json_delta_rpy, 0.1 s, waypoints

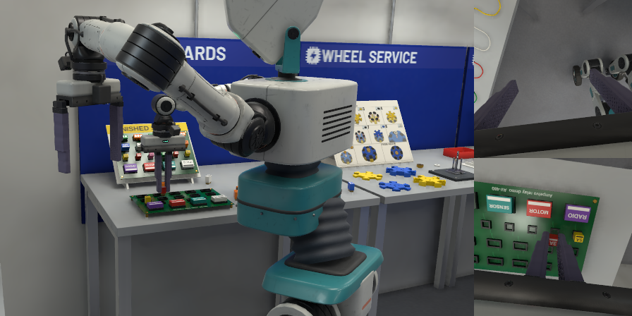R 527 -93 64, -1 0 -100, 56 83 0, 15. L 309 391 270, 0 0 -100, 0 -100 0, 128. Base. Camera -524 1145 529, 52 -82 -22, -84 -54 3

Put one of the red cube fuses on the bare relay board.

{"right": {"position": {"x": 0.5, "y": 4.1, "z": -15.0}, "rotation": {"roll": 0.2, "pitch": -0.2, "yaw": 1.1}, "grip": 0.00}, "left": {"position": {"x": 0.4, "y": 0.6, "z": 0.0}}}
